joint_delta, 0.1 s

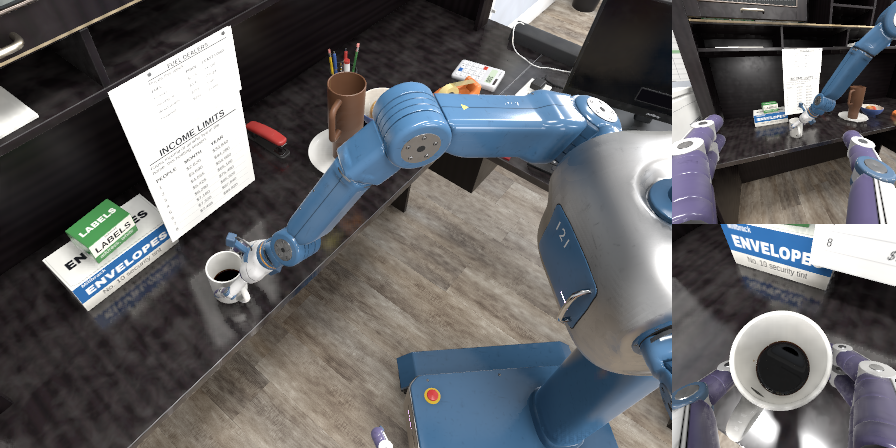R joints 112 -10 80 58 18 55, 739 -202 67, 66 -20 -73, -29 -96 1, 70, tips 0 -46 145, 12 40 146, -12 41 147. L joints 157 75 111 33 -42 -44, 544 252 317, 51 -86 -6, -86 -50 -10, 126, tips 0 75 145, 12 -74 147, -12 -74 147. Torso joints 715. Camera 556 385 1000, -5 -60 -80, -100 7 1

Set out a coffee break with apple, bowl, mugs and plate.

R554503569518516518485t500527496i500477496m500477496 L505507501487503511500
